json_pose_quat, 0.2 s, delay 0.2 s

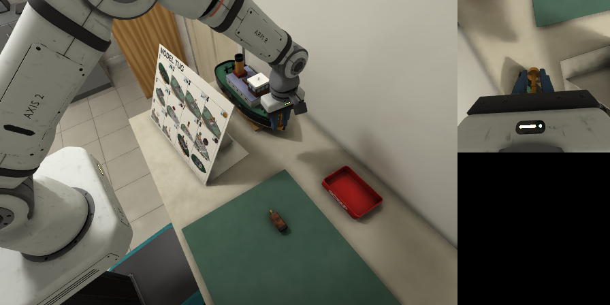R 670 -75 136, 0 0 -100, -97 24 0, 25. Base. Camera 307 -386 675, 28 50 -82, 79 -60 -10
{"arm": {"position": [0.670, -0.075, 0.136], "rotation": [0.000, -0.616, 0.788, 0.001], "gripper": 0.025}, "base": [0.000, 0.000, 0.000]}

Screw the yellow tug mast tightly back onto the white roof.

{"arm": {"position": [0.705, 0.014, 0.174], "rotation": [0.002, -0.857, 0.515, 0.003], "gripper": 0.017}}
